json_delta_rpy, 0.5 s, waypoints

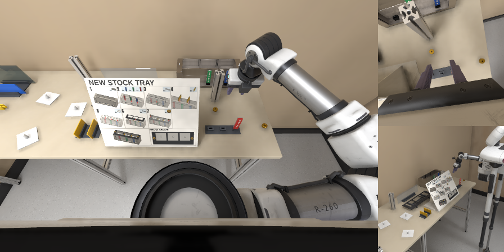R 672 -189 197, 34 -1 -94, -2 -100 1, 43. Base. Head 0 57. Camera 240 0 613, 54 0 -84, 0 -100 0

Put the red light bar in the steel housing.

{"arm": {"position": {"x": -85.0, "y": -33.0, "z": -51.7}, "rotation": {"roll": 0.0, "pitch": -1.0, "yaw": 0.0}}, "base": {"forward": -0.2, "left": 0.0, "turn_left": 0.0}}
